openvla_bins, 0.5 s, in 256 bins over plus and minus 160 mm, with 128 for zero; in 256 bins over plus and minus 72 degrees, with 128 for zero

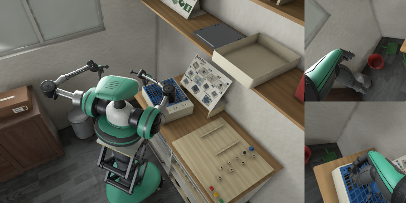R -59 -163 1910, 0 67 74, 40 -68 61, 11, tips 14 32 124, 23 58 126, 6 59 126, -10 43 56, -22 42 51. L -421 -208 1770, 0 67 75, 0 75 -67, 96, tips 15 12 123, 21 -106 124, 4 -106 125, -13 -107 122, -28 -104 102. Base. Camera 2271, -1 -67 -74

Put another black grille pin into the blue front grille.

122 134 142 129 127 126 0 128 128 128 128 128 128 128 128 128 128 128 128 128 128 128 128 128 128 128 128 128 255 128 128 128 128 128 128 128 128 128 128 128 128 128 128 128 128 128 128
